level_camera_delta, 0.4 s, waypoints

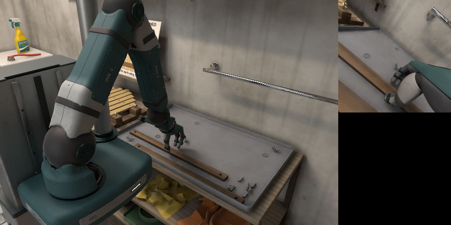R 15 615 893, -6 100 4, 65 0 76, 35, tips 15 22 124, 21 71 125, 4 72 125. Base. Camera 650, 0 46 89, 100 0 0

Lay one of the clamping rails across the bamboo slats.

R500517500501502500499t500500500i500500500m500500500 B500500500
